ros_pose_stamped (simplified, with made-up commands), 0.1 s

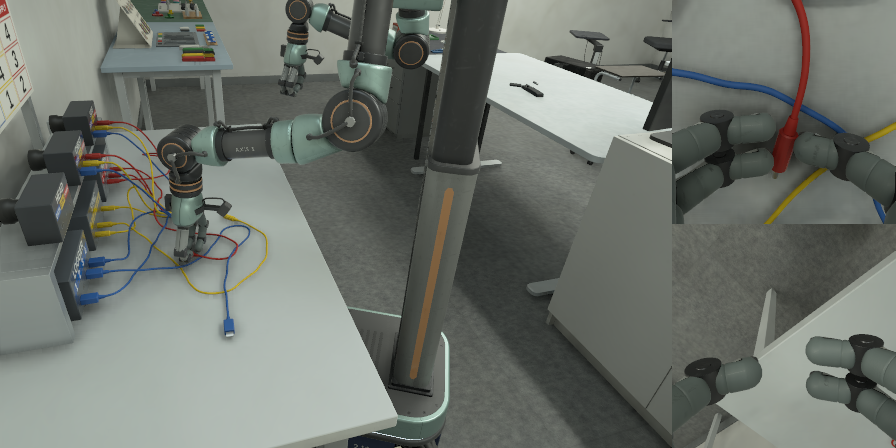R 350 -272 168, 8 1 -100, 14 99 2, 24, tips 0 -21 129, 12 20 130, -12 20 131. L 391 334 5, 6 1 -100, -14 99 0, 10, tips 0 14 130, 12 -13 130, -12 -13 130. Base. Camera -32 1042 580, 15 -83 -53, -98 -20 5
right_pose: {position: {x: 0.3500, y: -0.2717, z: 0.1676}, orientation: {x: 0.069, y: 0.997, z: 0.006, w: 0.040}}
right_gripper: {position: 0.0242}
right_thumb: {thumb_x: 0.0000, thumb_y: -0.0212, thumb_z: 0.1292}
right_index: {index_x: 0.0115, index_y: 0.0200, index_z: 0.1301}
right_middle: {middle_x: -0.0115, middle_y: 0.0201, middle_z: 0.1305}
left_pose: {position: {x: 0.3914, y: 0.3339, z: 0.0049}, orientation: {x: -0.070, y: 0.997, z: 0.004, w: 0.030}}
left_gripper: {position: 0.0102}
left_thumb: {thumb_x: 0.0000, thumb_y: 0.0143, thumb_z: 0.1296}
left_index: {index_x: 0.0115, index_y: -0.0128, index_z: 0.1304}
left_middle: {middle_x: -0.0115, middle_y: -0.0132, middle_z: 0.1303}
base: {forward: 0.0000, left: 0.0000, turn_left: 0.000}

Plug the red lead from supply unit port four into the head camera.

right_pose: {position: {x: 0.3503, y: -0.2715, z: 0.1676}, orientation: {x: 0.069, y: 0.997, z: 0.006, w: 0.040}}
right_gripper: {position: 0.0241}
right_thumb: {thumb_x: 0.0000, thumb_y: -0.0217, thumb_z: 0.1295}
right_index: {index_x: 0.0115, index_y: 0.0198, index_z: 0.1300}
right_middle: {middle_x: -0.0115, middle_y: 0.0207, middle_z: 0.1307}
left_pose: {position: {x: 0.3914, y: 0.3330, z: 0.0049}, orientation: {x: -0.068, y: 0.997, z: 0.000, w: 0.035}}
left_gripper: {position: 0.0118}
left_thumb: {thumb_x: 0.0000, thumb_y: 0.0164, thumb_z: 0.1296}
left_index: {index_x: 0.0115, index_y: -0.0149, index_z: 0.1304}
left_middle: {middle_x: -0.0115, middle_y: -0.0153, middle_z: 0.1304}
base: {forward: 0.0002, left: 0.0001, turn_left: 0.000}
